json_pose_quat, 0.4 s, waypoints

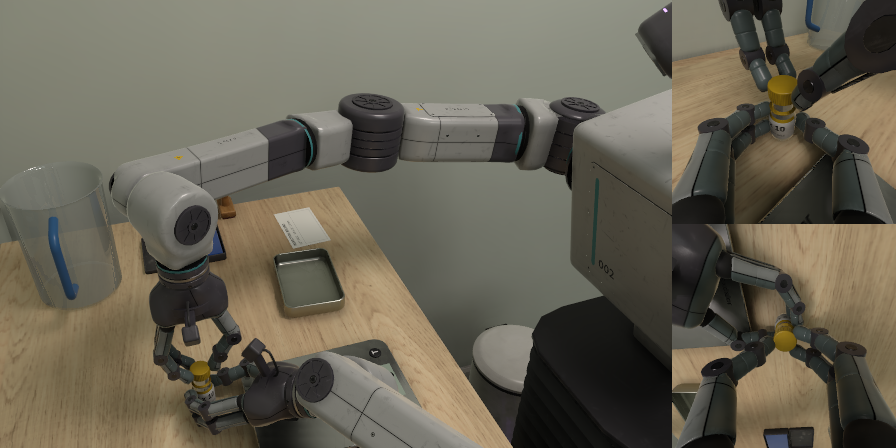R 731 -103 74, 0 0 -100, 100 -3 0, 16, tips 0 -18 145, 12 18 147, -12 13 146. L 728 -98 26, 71 -60 -37, -65 -76 -3, 23, tips 0 20 145, 12 -20 146, -12 -21 147. Camera 740 500 676, -26 -79 -55, -95 31 0
{"right": {"position": [0.731, -0.103, 0.074], "rotation": [0.001, 0.717, 0.698, 0.002], "gripper": 0.016, "thumb": [0.000, -0.018, 0.145], "index": [0.012, 0.018, 0.147], "middle": [-0.012, 0.013, 0.146]}, "left": {"position": [0.728, -0.098, 0.026], "rotation": [0.185, 0.775, -0.295, 0.528], "gripper": 0.023, "thumb": [0.000, 0.020, 0.145], "index": [0.012, -0.020, 0.146], "middle": [-0.012, -0.021, 0.147]}}

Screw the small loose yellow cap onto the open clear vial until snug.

{"right": {"position": [0.731, -0.102, 0.068], "gripper": 0.001, "thumb": [0.000, -0.009, 0.142], "index": [0.012, 0.010, 0.144], "middle": [-0.012, 0.009, 0.144]}, "left": {"gripper": 0.009, "thumb": [0.000, 0.010, 0.142], "index": [0.012, -0.014, 0.144], "middle": [-0.012, -0.013, 0.145]}}
